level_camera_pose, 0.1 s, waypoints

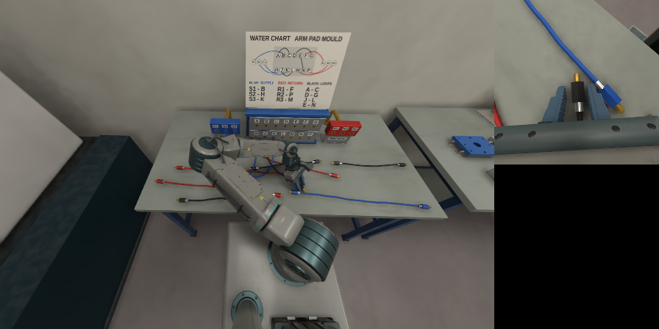R 261 722 376, 41 84 -36, -66 0 -75, 29. Base. Head 0 55. Camera 1538, 0 82 57, 100 0 0
R565680344541584464434500425029 B500500500 E500500

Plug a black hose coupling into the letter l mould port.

R565680344541584464434500425000 E500496
